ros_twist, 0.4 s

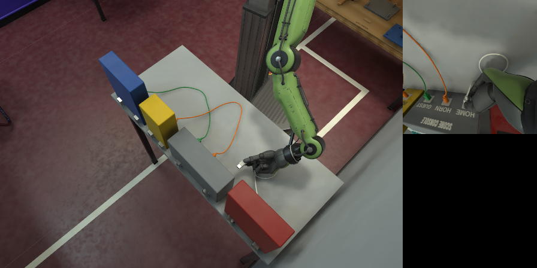R 194 -679 74, -78 -63 -2, 7 -5 -100, 0, tips 15 36 124, 16 59 125, 7 45 63, -10 43 56. Camera 293 -1042 1029, -27 34 -90, 82 57 -3

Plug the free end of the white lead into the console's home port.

twist: {linear: {x: -0.045, y: -0.055, z: -0.052}, angular: {x: -0.03, y: -0.11, z: 0.01}}
gripper: {position: 0.000}
thumb: {thumb_x: 0.000, thumb_y: 0.000, thumb_z: 0.000}
index: {index_x: 0.000, index_y: 0.000, index_z: 0.000}
middle: {middle_x: 0.000, middle_y: 0.000, middle_z: 0.000}
ring: {ring_x: 0.000, ring_y: 0.000, ring_z: 0.000}
